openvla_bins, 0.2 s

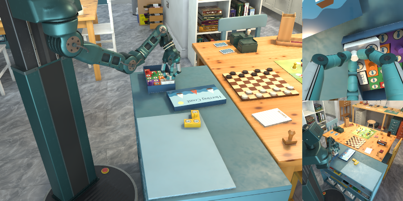R 108 -129 1528, 3 85 53, -79 -31 54, 9, tips 0 -11 150, 15 9 151, -8 5 151. Base. Camera 773, -5 -85 -52

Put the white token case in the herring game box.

131 136 131 128 128 128 0 128 128 128 128 128 128 128 128 128 128 128 128
